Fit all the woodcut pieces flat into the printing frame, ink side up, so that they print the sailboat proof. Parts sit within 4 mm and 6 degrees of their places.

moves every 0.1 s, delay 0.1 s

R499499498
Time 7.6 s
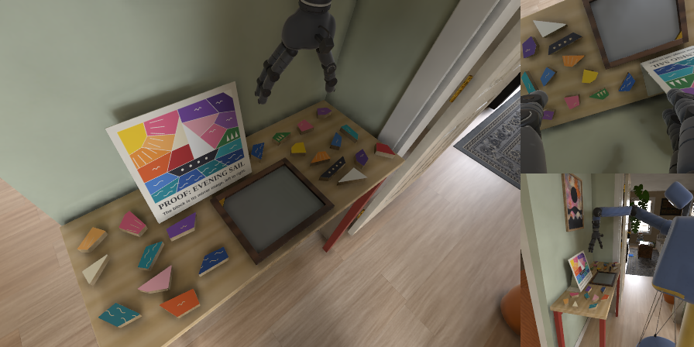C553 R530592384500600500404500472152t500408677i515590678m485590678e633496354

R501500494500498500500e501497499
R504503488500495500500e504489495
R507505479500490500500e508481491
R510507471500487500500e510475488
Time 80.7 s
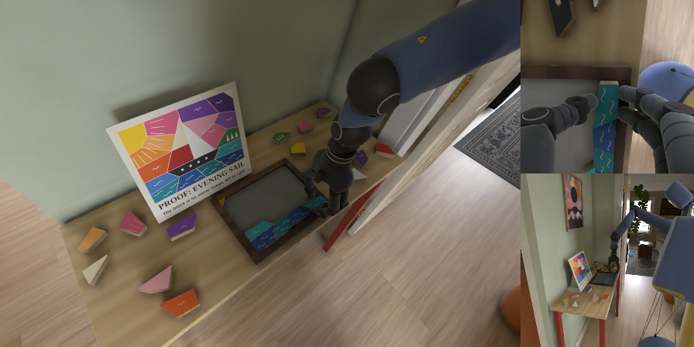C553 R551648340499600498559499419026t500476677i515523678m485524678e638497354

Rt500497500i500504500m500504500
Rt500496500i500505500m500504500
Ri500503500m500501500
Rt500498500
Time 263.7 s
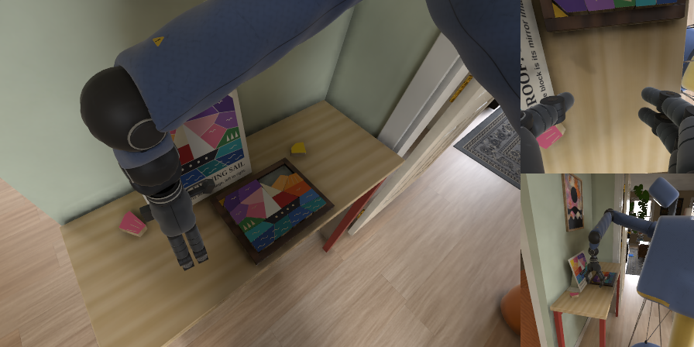C553 R468638306502600501546500411089t500444676i515555678m485555678e552509358

R470500482500516500500
R470499484500517500500
R469498486500517500500
R467498487500517500500
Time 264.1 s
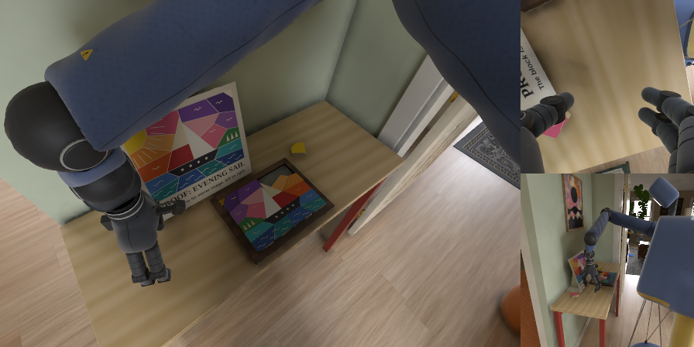C553 R456638298503600500521499402089t500444676i515555678m485555678e538509352

R466499489501517500500
R467500493501517500500
R467501497500517500500
R466502502500517500500e478509489
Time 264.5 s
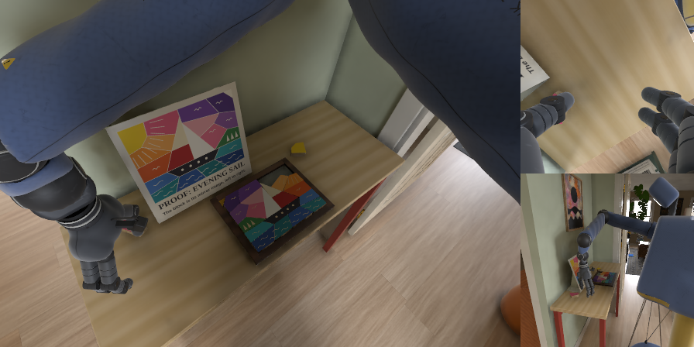C553 R441638294503600499494500400089t500444676i515555678m485555678e526513347

R465503512501515500500
R466504521501512500500
R476506529500507500500
R489508533
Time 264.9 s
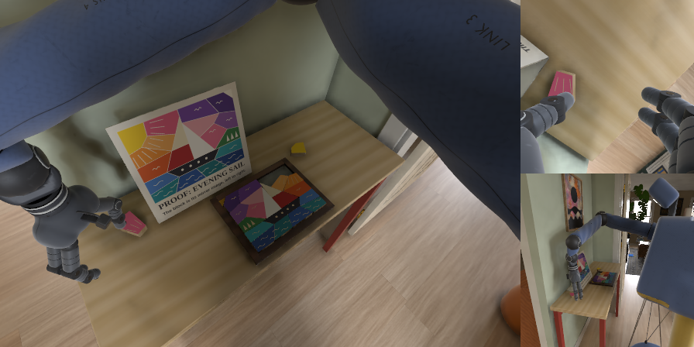C553 R426640301505600499474500404089t500444676i515555678m485555678e516517342

R501509527
R506509516
R505506507501500501500
hold
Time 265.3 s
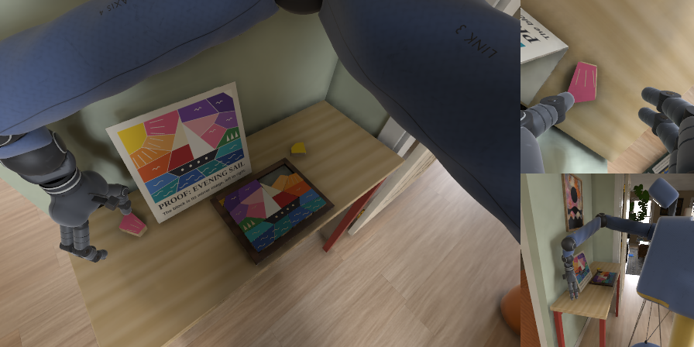C553 R425644311504600498473500404089t500444676i515555678m485555678e518520344

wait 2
R500499499
hold
R501499499
hold
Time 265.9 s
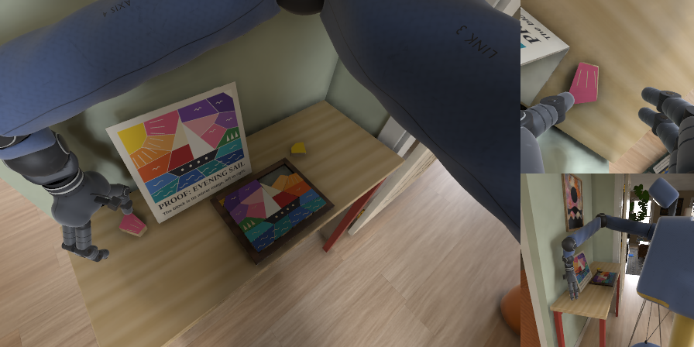C553 R425644311504600499473500404089t500444676i515555678m485555678e518520345

hold
hold
R502500501
R503501503
R505501504
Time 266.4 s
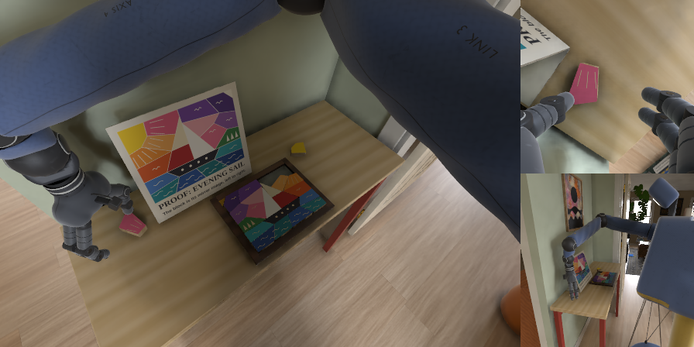C553 R426644312504600499473500404089t500444676i515555678m485555678e519520345

R507501504500500501500
R507502504
R506503504
R503505502e501501501
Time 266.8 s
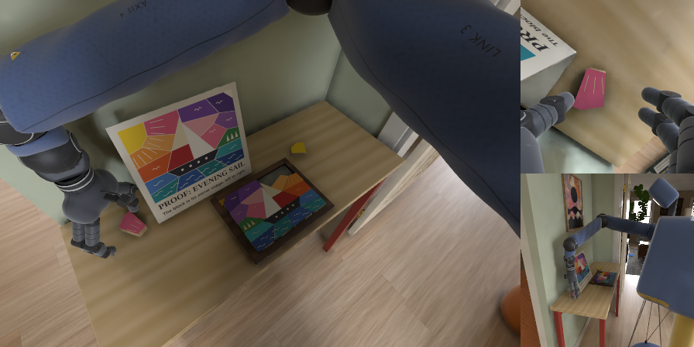C553 R428646314503600499473500404089t500444676i515555678m485555678e522521347

R501507500
R500507499
R501508500
R500506500
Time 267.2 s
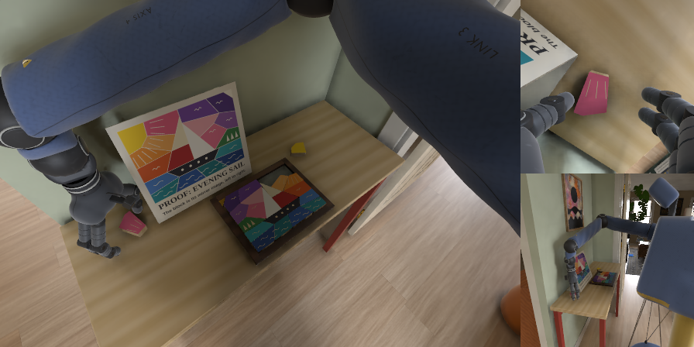C553 R429649315503600499473500404089t500444676i515555678m485555678e522522347

R500504499
R500502499
hold
hold
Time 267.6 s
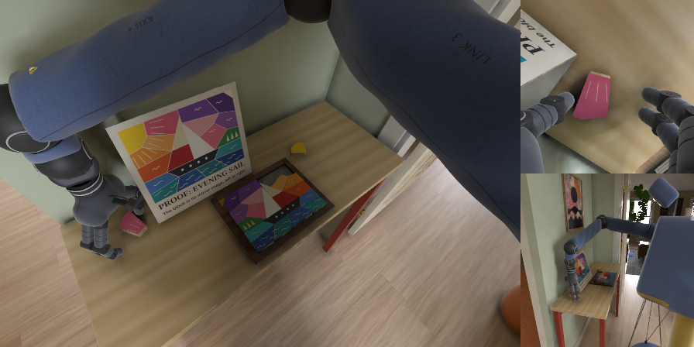C553 R429651315503600499473500404089t500444676i515555678m485555678e522524348

hold
Rt500505500i500495500m500495500
hold
Rt500505500i500495500
Rt500505500i500495500m500495500
Rt500505500i500495500m500495500
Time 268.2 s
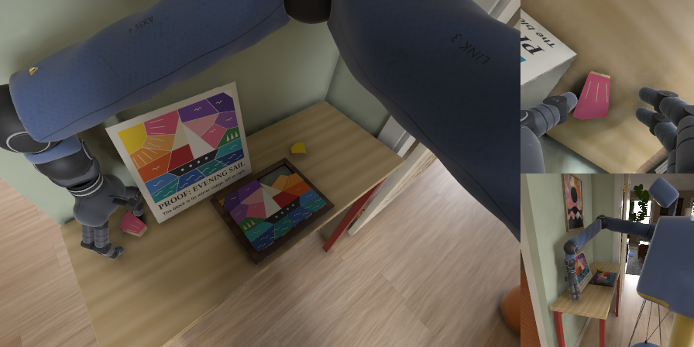C553 R429651315503600499473500404080t500448676i515551678m485551678e522524348

Rt500505500i500495500m500495500
Rt500505500i500495500m500495500
Rt500505500i500495500m500495500
Rt500505500i500495500m500495500
